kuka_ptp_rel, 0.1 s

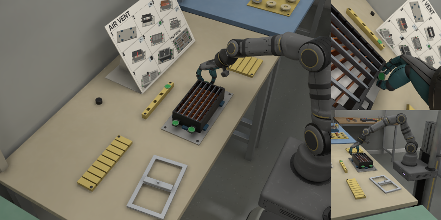R joints 41 21 20 102 17 25 -37, 535 -147 904, -1 0 -100, 100 0 -1, 27, tips 12 19 104, 20 59 106, 5 59 105. Torso joints 474. Base. Camera 76 924 1922, 36 -60 -71, -86 -50 -2

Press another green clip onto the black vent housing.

PTP_REL {A1 0.01, A2 0.03, A3 0.01, A4 0.02, A5 0.01, A6 -0.05, A7 -0.03}
GRIP(27.5)
